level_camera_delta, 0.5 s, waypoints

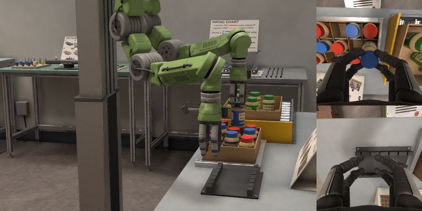R 154 412 1434, 0 100 -1, 26 1 97, 24, tips 19 -20 146, 18 20 146, -18 20 146, -18 -20 147. L 313 359 1905, 0 100 0, 27 0 96, 21, tips 19 18 145, 18 -18 146, -18 -19 146, -18 19 146. Base. Camera 474, 0 19 98, 100 1 0

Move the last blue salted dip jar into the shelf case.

R500500500500500500501t500500500i500500500m500500500r500500499 L499529501500500500485t499479490i500532484m500532484r500466483 B500500500
